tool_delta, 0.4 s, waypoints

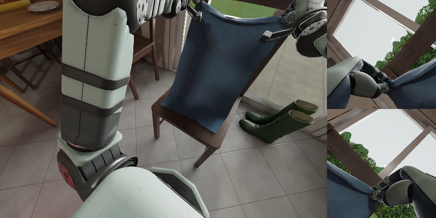R 383 154 460, 28 58 76, 20 -81 55, 0, tips 15 32 105, 18 44 106, 3 40 107, -10 38 103. L 141 150 630, 46 58 67, -34 81 -47, 0, tips 11 -33 105, 18 -45 106, 2 -44 107, -11 -39 103. Camera 1050, 0 82 57, 100 0 0

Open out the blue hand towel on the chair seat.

R495583465484500500500t504541474i496474486m502485491r500501500 L499417464517500499500t507461476i497525486m503515491r500500500
